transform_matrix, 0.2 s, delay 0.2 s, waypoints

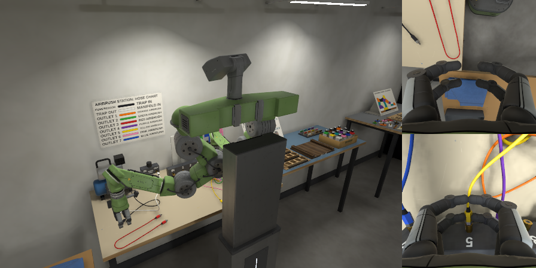R 604 -264 45, -1 0 -100, 0 100 0, 0, tips 19 -7 131, 18 6 132, -18 11 129, -18 -13 131. L 181 500 193, 0 0 -100, -100 -7 0, 26, tips 18 21 131, 18 -21 131, -18 -21 130, -18 21 131. Base. Camera -752 576 982, 81 -43 -39, -48 -88 -3
right matrix: -1.000 0.001 -0.007 0.604 0.001 1.000 0.003 -0.264 0.007 0.003 -1.000 0.045; gripper: 0.000; thumb: 0.019 -0.007 0.131; index: 0.018 0.006 0.132; middle: -0.018 0.011 0.129; ring: -0.018 -0.013 0.131
left matrix: 0.071 -0.997 0.003 0.181 -0.997 -0.071 0.003 0.500 -0.003 -0.003 -1.000 0.193; gripper: 0.026; thumb: 0.018 0.021 0.131; index: 0.018 -0.021 0.131; middle: -0.018 -0.021 0.130; ring: -0.018 0.021 0.131
base: 0.000 0.000 0.000

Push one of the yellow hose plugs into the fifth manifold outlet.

right matrix: -1.000 -0.001 -0.002 0.614 -0.001 1.000 0.001 -0.264 0.002 0.001 -1.000 0.047; thumb: 0.019 0.011 0.117; index: 0.018 -0.022 0.108; middle: -0.018 -0.013 0.112; ring: -0.018 0.014 0.110
left matrix: 0.071 -0.997 0.001 0.183 -0.997 -0.071 0.003 0.500 -0.003 -0.001 -1.000 0.193; middle: -0.018 -0.021 0.131
